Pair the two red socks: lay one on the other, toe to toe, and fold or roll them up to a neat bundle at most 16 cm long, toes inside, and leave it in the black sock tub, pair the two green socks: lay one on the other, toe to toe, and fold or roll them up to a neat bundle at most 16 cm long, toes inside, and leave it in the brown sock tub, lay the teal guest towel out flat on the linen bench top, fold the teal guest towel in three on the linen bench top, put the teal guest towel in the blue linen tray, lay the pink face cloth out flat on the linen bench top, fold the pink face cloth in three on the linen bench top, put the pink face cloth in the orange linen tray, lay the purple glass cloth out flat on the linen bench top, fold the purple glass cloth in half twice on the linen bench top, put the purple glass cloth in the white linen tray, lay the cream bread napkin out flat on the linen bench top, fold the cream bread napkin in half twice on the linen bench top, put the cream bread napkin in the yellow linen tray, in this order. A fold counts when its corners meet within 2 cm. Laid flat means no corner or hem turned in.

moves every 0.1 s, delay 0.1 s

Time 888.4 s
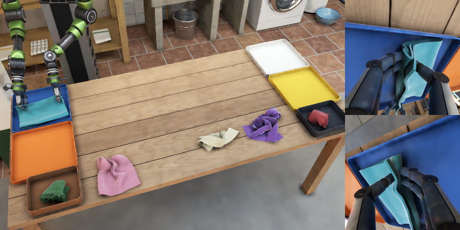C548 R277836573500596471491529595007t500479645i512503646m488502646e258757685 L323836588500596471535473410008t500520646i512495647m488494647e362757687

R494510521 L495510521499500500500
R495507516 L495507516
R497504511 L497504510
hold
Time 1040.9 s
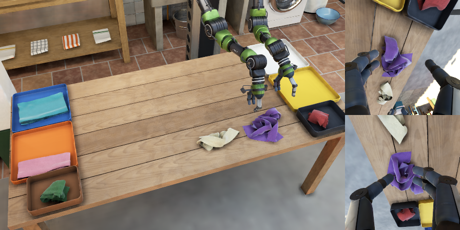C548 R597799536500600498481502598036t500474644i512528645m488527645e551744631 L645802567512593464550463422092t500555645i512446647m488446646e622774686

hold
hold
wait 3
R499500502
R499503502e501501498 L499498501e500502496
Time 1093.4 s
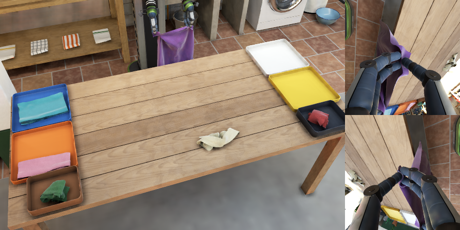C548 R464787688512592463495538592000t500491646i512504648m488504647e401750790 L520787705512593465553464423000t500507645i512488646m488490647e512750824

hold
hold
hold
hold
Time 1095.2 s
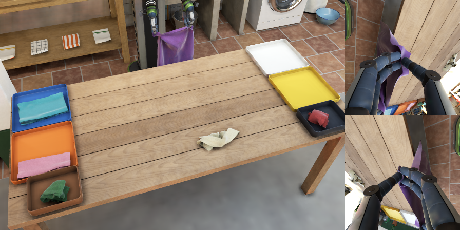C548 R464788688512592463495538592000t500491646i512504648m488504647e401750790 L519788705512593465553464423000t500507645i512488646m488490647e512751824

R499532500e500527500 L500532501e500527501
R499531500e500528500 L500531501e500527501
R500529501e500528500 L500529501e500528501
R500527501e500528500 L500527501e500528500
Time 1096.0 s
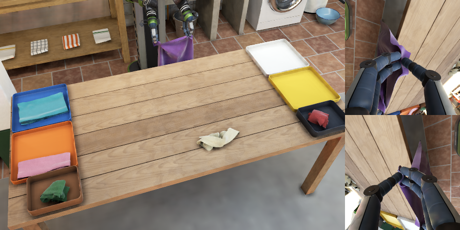C548 R464806688512592463495538592000t500491646i512504648m488504647e401767790 L519806705512593465553464423000t500507645i512488646m488490647e512768824

R500503501
hold
hold
hold
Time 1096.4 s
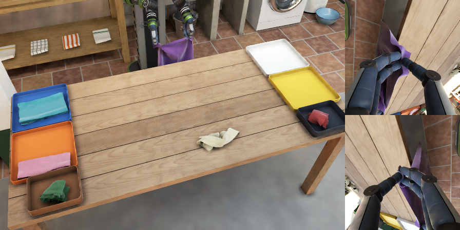C548 R464808688512592463495538592000t500491646i512504648m488504647e401771790 L519808705512593465553464423000t500507645i512488646m488490647e512771824

hold
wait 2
B502500500
B508500500
B517500500
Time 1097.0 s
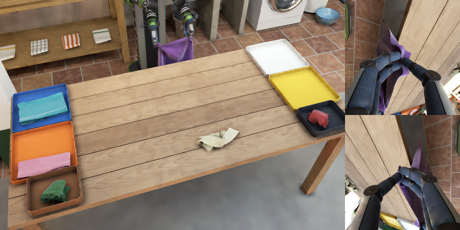C548 R464808687512592463495538592000t500491646i512504648m488504647e401771790 L520808705512593465553464423000t500507645i512488646m488490647e512772824

B526499501
B535499501
B542499501
B548499501
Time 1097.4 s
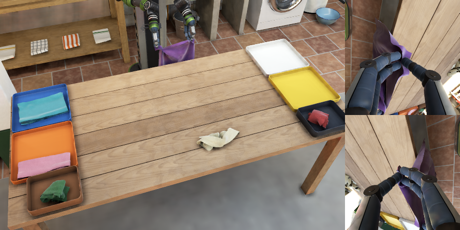C548 R467808678512592463495538592000t500491646i512504648m488504647e404771779 L523808696512593464553464423000t500507645i512488646m488490647e515772814

B553499501
B556499501
B558499502
B559499502
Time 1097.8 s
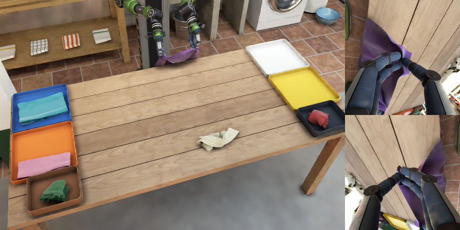C548 R475809655512592463495538592000t500491646i512504648m488504647e411771757 L530808673512593465553464423000t500507645i512488646m488490647e521772792

B558499501
B556499501
B553500501
B548500501
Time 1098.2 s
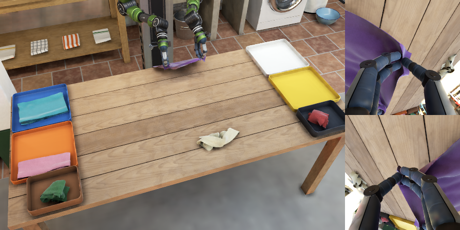C548 R483809631512592463495538592000t500491646i512504648m488504647e418771733 L538809649512593465553464423000t500507645i512488646m488490647e529772768

B542499501
B535499501
B527500501
B518500500
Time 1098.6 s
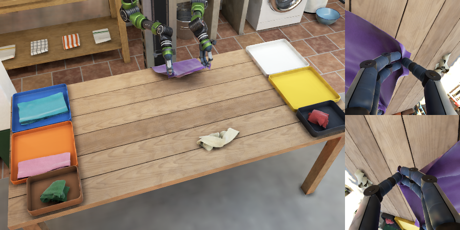C548 R489809613513592463494538592000t500491646i512504648m488504647e424771715 L544809631512593465554464424000t500507645i512488646m488490647e535771750

B509499500
hold
hold
hold
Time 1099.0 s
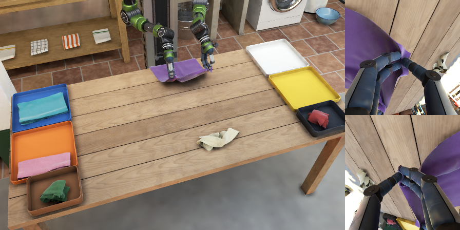C548 R491809608513592463494538592000t500491646i512504648m488504647e426771710 L546809626512593465554464424000t500507645i512488646m488490647e536771746

hold
hold
hold
hold
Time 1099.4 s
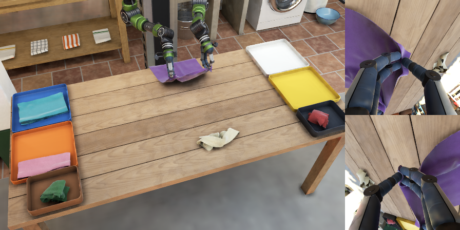C548 R491809608513592463494538592000t500491646i512504648m488504647e426771710 L546808627512593465554464424000t500507645i512488646m488490647e536772745

hold
hold
hold
hold
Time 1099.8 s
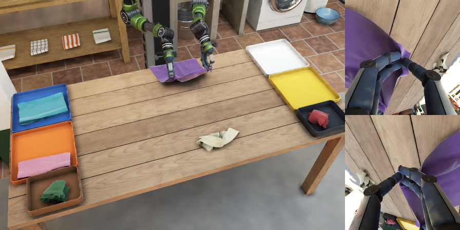C548 R491809608513592463494538592000t500491646i512504648m488504647e426771710 L546808627512593465554464424000t500507645i512488646m488490647e536772745

hold
hold
hold
R501503498501499501500 L501503498501499501500
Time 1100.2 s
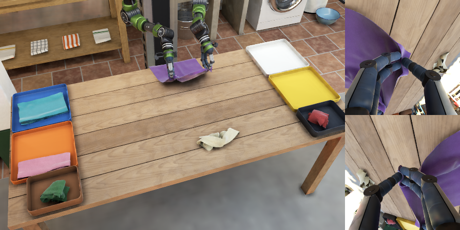C548 R491809608513592463494538592000t500491646i512504648m488504647e426771710 L546808627512593465554464424000t500507645i512488646m488490647e536772745

R502508494502498501500 L502508495502497502500
R504515489504497502500 L504515489503495503500
R505520485505497503500 L505520484504493504500
R506523482505496503500 L506523481505492504500
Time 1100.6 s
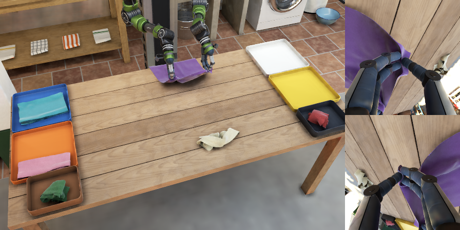C548 R491811607512593465492536593000t500491646i512504648m488504647e427772708 L546811625512594467556466424000t500507645i512488646m488490647e536772743

R506524481506496503500 L506523481506491504500
R506524481506496503500 L506524481506491505500
R506523481506496504500 L506524481506491505500
R506523481506495504500 L506524481505491505500
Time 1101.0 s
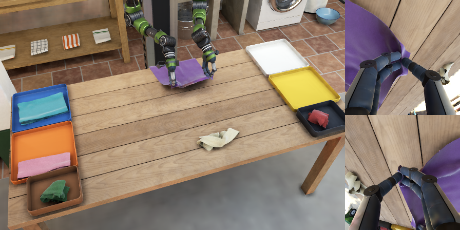C548 R493819601510595472487529595000t500491646i512504648m488504647e433772702 L548819619510596474565474428000t500507645i512488646m488490647e535771733

R506524481506495504500 L506523481505490504500
R506524481507494503500 L507523482506489504500
R506524481507494503500 L507524481506488504500
R506524480507494503500 L507524481506488504500
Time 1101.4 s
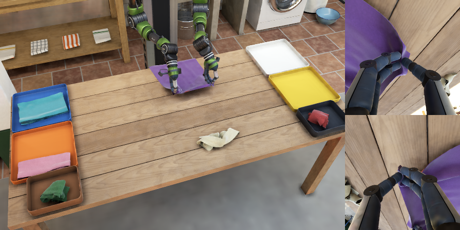C548 R495827594507598479481522596000t500491646i512504648m488504647e438771693 L550827613507598481573482434000t500507645i512488646m488490647e535770722

R506524481507494503500 L507524481506488504500
R505522481507494503500 L507522482506489504500
R504520482506494503500 L507519484506489503500
R504516486505495503500 L506515487505491503500
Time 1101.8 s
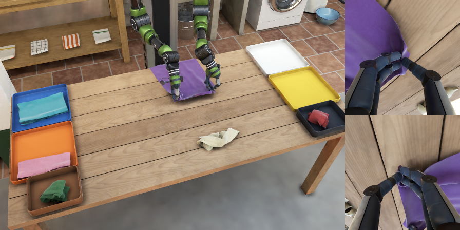C548 R497835588505599488473513596000t500491646i512504648m488504647e444769684 L553835606504599488582490444000t500507645i512488646m488490647e536767708

R503512489504496502500 L505511490503493502500
L503507494502496501500
R500503498
hold
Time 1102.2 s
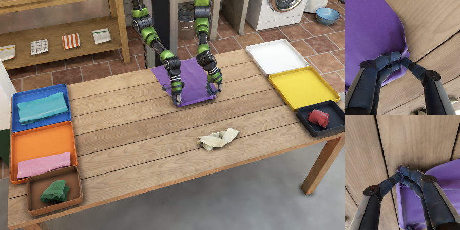C548 R499840584502600493468507595000t500491646i512504648m488504647e448766677 L554840603502600493587495451000t500507645i512488646m488490647e536763699

hold
hold
hold
hold
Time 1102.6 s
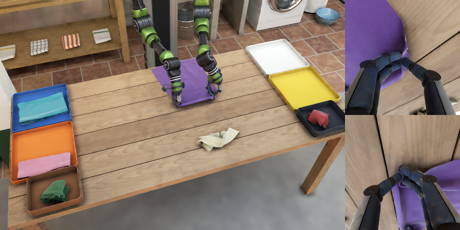C548 R499840584502600494468507594000t500491646i512504648m488504647e448766676 L554840602502600494587495451000t500507645i512488646m488490647e536762698

R500499500500499500500 L501500499500499500500
R501499499501498501500 L501500496501499500500
R502499498501496501500 L502501493502498500500
R502499497502495501500 L503501490502498500500
R502499497502494500500 L504502488502498500500
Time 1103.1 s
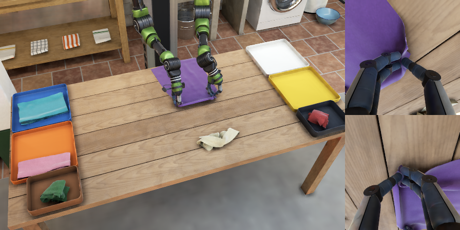C548 R499840583502600494466506594000t500491646i512504648m488504647e448766675 L555840601502600495587495452000t500507645i512488646m488490647e536761696

R502498497502494500500 L504502488503498499500
R502498498501495500500 L503501490
R501498499501496501500 L502500493
R501499500 L501499497501499500500
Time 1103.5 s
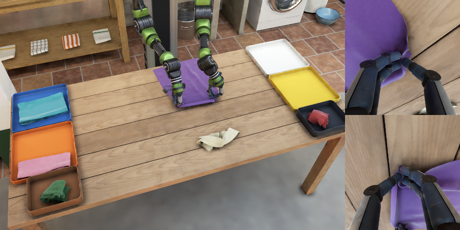C548 R500840582502600496460504592000t500491646i512504648m488504647e449765673 L556841597503600498588496453000t500507645i512488646m488490647e537757689

hold
L500499500
hold
hold
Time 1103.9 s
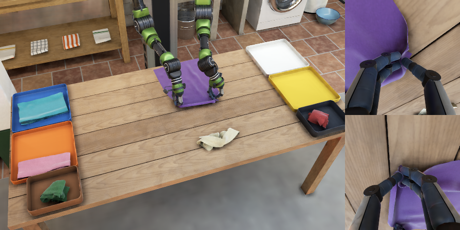C548 R500840582501600497458503591000t500491646i512504648m488504647e449765673 L556841596503600499589497454000t500507645i512488646m488490647e537755686

hold
Rt500510496i500491496
Rt500501498i500501498m500502499
Rt500483500i500520500m500520501
Rt500471500i500525499m500530500
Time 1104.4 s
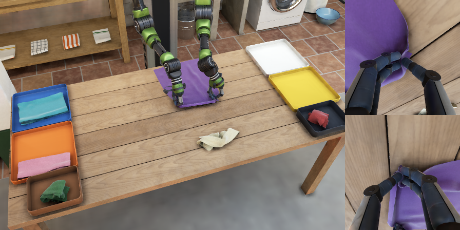C548 R500840582501600497458503591000t500491646i512505648m488505647e449764673 L556841596503600499589497454000t500507645i512488646m488490647e537755686

Rt500472500i500529499m500525500
Ri500520499m500519499
Rm500510499
hold
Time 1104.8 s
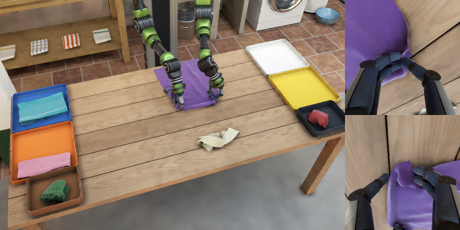C548 R500840582501600497458503591052t500463646i512532647m488532647e449764673 L556841596503600499589497454000t500507645i512488646m488490647e537755686

hold
hold
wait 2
R499498501
R498493501
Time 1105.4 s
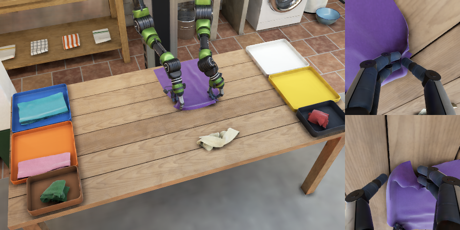C548 R500840582501600497458503591059t500461646i512537647m488538647e449764673 L556841596503600499589497454000t500507645i512488646m488490647e537755686

R496488500500501500500
R494482499500506500500
R492479499500511500500
R492480498499514500500
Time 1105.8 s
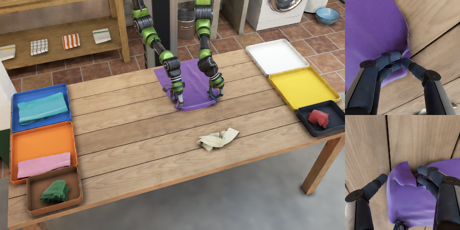C548 R499836581501600497461503592059t500461646i512537647m488538647e449765673 L556841596503600499589497454000t500507645i512488646m488490647e537755686

R494483499499514500500
R496489499
R498494500500505500500
hold
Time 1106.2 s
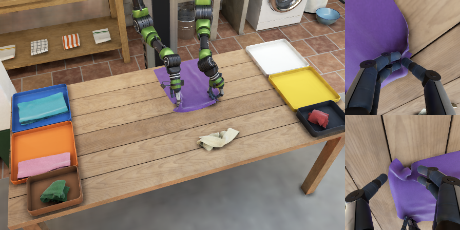C548 R497832581501600496474504596059t500461646i512537647m488538647e448765674 L556841596503600499589497454000t500507645i512488646m488490647e537755686

hold
hold
R501501502500501500500 L501499502500499500500
R502505504501502500500 L501500502500498500500
R503509506502504500500 L502501502500496501500
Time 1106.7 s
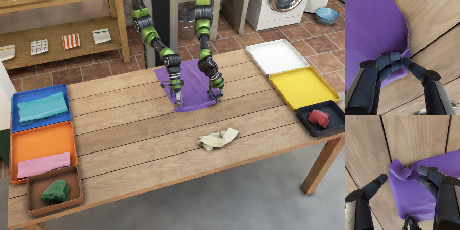C548 R497832581501600497475503597059t500461646i512537647m488538647e448765674 L556841596503600499589497455000t500507645i512488646m488490647e537755686

R503513508503505501500 L502501501500495502500
R502515508503506501500 L502502501501494502500
R502516507503506501500 L501502501501494502500
R501517505502505500500 L501502501501493502500
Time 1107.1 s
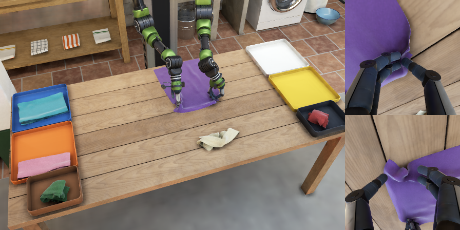C548 R498836583500600500481500598059t500461646i512537647m488538647e450765674 L557842596501600499591499460000t500507645i512488646m488490647e537754684

R501517504502504500500 L500502502501493502500
R500516502 L500502502501492501500
R500515501 L500502501500493501500
R500512501 L500502501500494501500
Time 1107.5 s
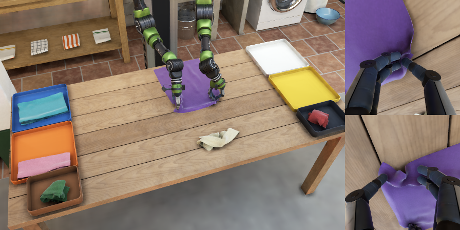C548 R498842584500600502485498599059t500461646i512537647m488538647e451764672 L557843596499600501594501467000t500507645i512488646m488490647e538752681

R500510501 L500502502500496501500
hold
L500500501500498500500
L500499501500499500500
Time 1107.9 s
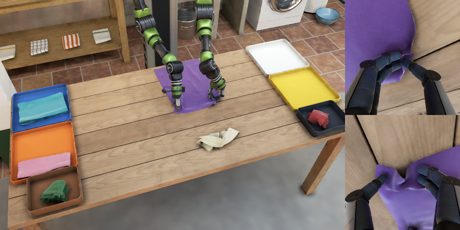C548 R498845584500600502485498599059t500461646i512537647m488538647e452763671 L557844596498600501596502471000t500507645i512488646m488490647e538750679

hold
hold
R501501501500496500500 L500500502500498501500
R502502501500493500500 L500501502500496502500
R502502502500493500500
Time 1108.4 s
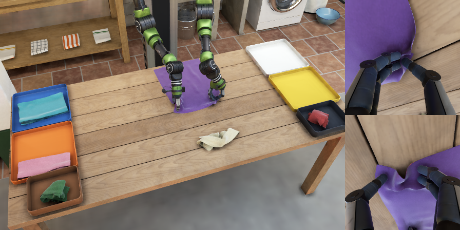C548 R498845584500600502484498599059t500461646i512537647m488538647e452763671 L557844596498600501596502472000t500507645i512488646m488490647e538750679

R501502502
L500500501
hold
hold
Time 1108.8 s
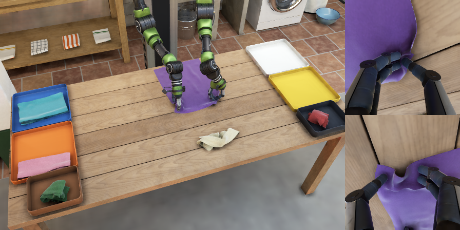C548 R499845584500600501478499598060t500461646i512538647m488538647e452763671 L557844596497600500597503475000t500506645i512488646m488490647e538749678

hold
Rt500480500
Rt500479500
Rt500473497
Rt500478496
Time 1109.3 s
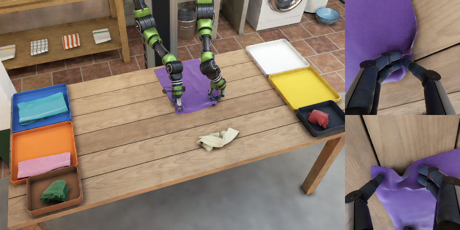C548 R499845584500600501478499598072t500449646i512538647m488538647e451763671 L557844596497600500597503475000t500506645i512488646m488490647e538748677

Rt500488499
Rt500495501
Rt500499502
hold
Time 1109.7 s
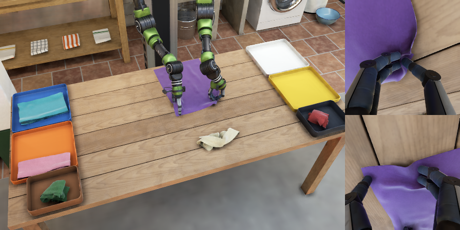C548 R499845584500600502478498598091t500429644i512538646m488537647e452763671 L557844596497600500597503475000t500506645i512488646m488490647e538748677

Rt500501501
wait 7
Lt500503500
Lt500504501
Lt500508503
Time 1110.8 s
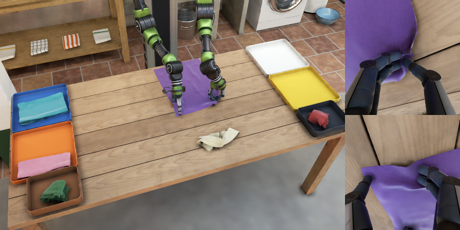C548 R499845584500600501478499598092t500429645i512538647m488537647e452763671 L557844596497600500597503475001t500507645i512488646m488491647e538748677

Lt500508503
Lt500508503
Lt500509502
Lt500509502
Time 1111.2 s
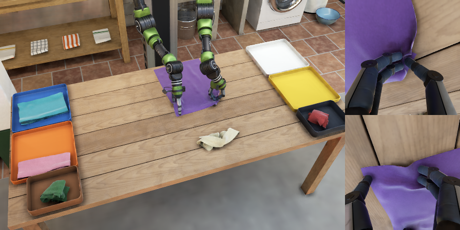C548 R499845584500600501478499598092t500429645i512538647m488537647e452763671 L557844596497600500597503475001t500513647i512491645m488497645e538748677

Lt500509502
Lt500509502
Lt500509502
Lt500509502
Lt500509502
Lt500509502
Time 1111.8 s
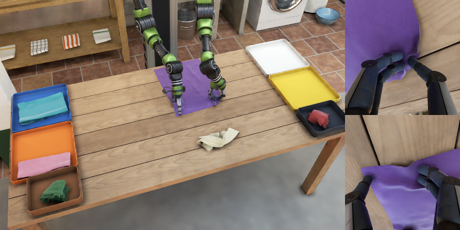C548 R499845584500600501478499598092t500429645i512538647m488537647e452763671 L557844596497600500597503475008t500520648i512491645m488498644e538749677

Lt500509502
Lt500509502
Lt500509502
hold
Lt500509502
hold
Lt500509502
Lt500509501
L501504503501500501500
Lt500509501
Lt500509501
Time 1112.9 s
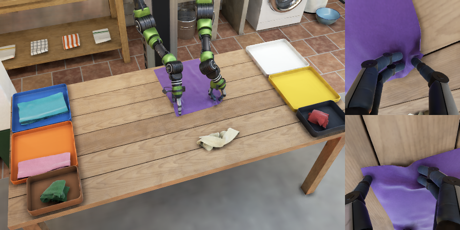C548 R499845584500600501478499598092t500429645i512538647m488537647e452763671 L557843596497600500597503475015t500527649i512491645m488498644e538748677

Lt500509501
Lt500509501
Lt500509501
Lt500509501
Lt500509501
Lt500509501
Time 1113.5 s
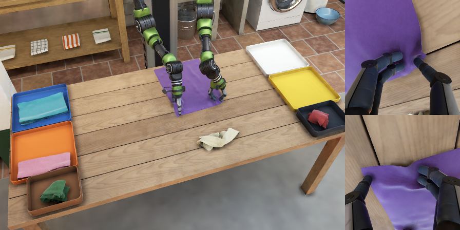C548 R499845584500600501478499598092t500429645i512538647m488537647e452763671 L557843596498600500597502475021t500533650i512491645m488498644e538748677

Lt500509501
Lt500509501
Lt500509500
Lt500509500
Lt500509500
Lt500509500
